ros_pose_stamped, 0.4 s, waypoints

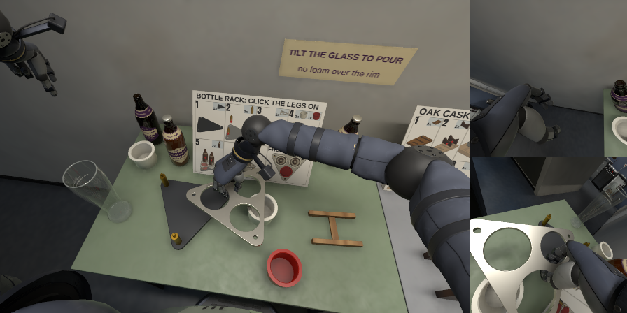R 436 62 986, 4 -20 -98, -44 87 -20, 16, tips 16 42 124, 23 73 129, 4 75 129, -11 41 110, -29 71 109. L 531 548 1233, 0 8 -100, -75 -66 -5, 42, tips 15 -19 125, 24 -75 125, 6 -75 125, -10 -40 66, -22 -39 60. Base. Head 9 54. Camera 123 12 1598, 57 9 -81, 15 -99 0
right_pose: {position: {x: 0.4355, y: 0.0620, z: 0.9861}, orientation: {x: 0.229, y: -0.968, z: 0.102, w: 0.005}}
right_gripper: {position: 0.0164}
right_thumb: {thumb_x: 0.0162, thumb_y: 0.0424, thumb_z: 0.1238}
right_index: {index_x: 0.0233, index_y: 0.0730, index_z: 0.1289}
right_middle: {middle_x: 0.0037, middle_y: 0.0745, middle_z: 0.1291}
right_ring: {ring_x: -0.0110, ring_y: 0.0410, ring_z: 0.1103}
right_little: {little_x: -0.0289, little_y: 0.0707, little_z: 0.1093}
left_pose: {position: {x: 0.5311, y: 0.5478, z: 1.2326}, orientation: {x: -0.911, y: 0.411, z: 0.016, w: 0.037}}
left_gripper: {position: 0.0415}
left_thumb: {thumb_x: 0.0155, thumb_y: -0.0185, thumb_z: 0.1246}
left_index: {index_x: 0.0242, index_y: -0.0746, index_z: 0.1251}
left_middle: {middle_x: 0.0063, middle_y: -0.0755, middle_z: 0.1252}
left_ring: {ring_x: -0.0102, ring_y: -0.0397, ring_z: 0.0664}
left_little: {little_x: -0.0216, little_y: -0.0391, little_z: 0.0597}
base: {forward: 0.0000, left: 0.0000, turn_left: 0.000}
head: {pan: 0.154, tilt: 0.950}

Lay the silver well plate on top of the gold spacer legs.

right_pose: {position: {x: 0.4387, y: 0.1664, z: 0.9903}, orientation: {x: 0.016, y: -0.991, z: 0.131, w: 0.010}}
right_gripper: {position: 0.0011}
right_thumb: {thumb_x: 0.0203, thumb_y: 0.0507, thumb_z: 0.1208}
right_index: {index_x: 0.0225, index_y: 0.0655, index_z: 0.1281}
right_middle: {middle_x: 0.0033, middle_y: 0.0695, middle_z: 0.1273}
right_ring: {ring_x: -0.0103, ring_y: 0.0408, ring_z: 0.1097}
right_little: {little_x: -0.0288, little_y: 0.0746, little_z: 0.1095}
left_pose: {position: {x: 0.5306, y: 0.5475, z: 1.2330}, orientation: {x: -0.911, y: 0.411, z: 0.016, w: 0.037}}
left_gripper: {position: 0.0411}
left_thumb: {thumb_x: 0.0156, thumb_y: -0.0186, thumb_z: 0.1246}
left_index: {index_x: 0.0242, index_y: -0.0744, index_z: 0.1251}
left_middle: {middle_x: 0.0062, middle_y: -0.0755, middle_z: 0.1247}
left_ring: {ring_x: -0.0102, ring_y: -0.0397, ring_z: 0.0665}
left_little: {little_x: -0.0209, little_y: -0.0390, little_z: 0.0592}
